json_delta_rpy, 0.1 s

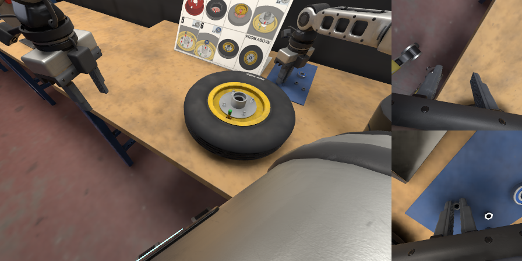R 373 -598 17, 0 0 -100, -13 -99 0, 12. L 466 11 152, 0 0 -100, 65 -76 0, 50. Base. Head -32 54. Camera 102 -39 408, 50 -31 -81, -53 -85 0

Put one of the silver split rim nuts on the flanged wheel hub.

{"right": {"position": {"x": -0.1, "y": -0.1, "z": 11.6}, "rotation": {"roll": 0.0, "pitch": 0.0, "yaw": 1.0}, "grip": 0.00}}
